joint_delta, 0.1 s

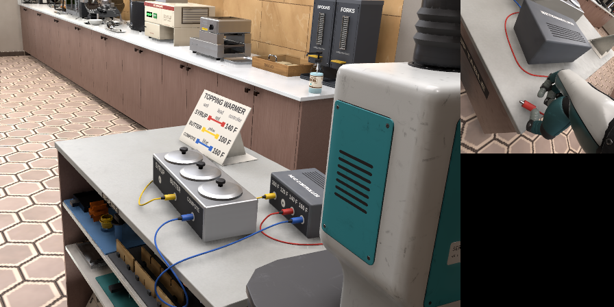R joints 24 46 69 75 -80 -56, 471 -480 29, -5 6 -100, 74 67 0, 13, tips 18 27 106, 18 67 108, 6 43 75, -10 40 66, -21 39 60. Torso joints 387. Base. Camera -401 428 600, 85 -41 -33, -42 -91 5

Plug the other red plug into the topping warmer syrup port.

R502485474488511477501t500500500m500500500r500500499l500500500 B500500500
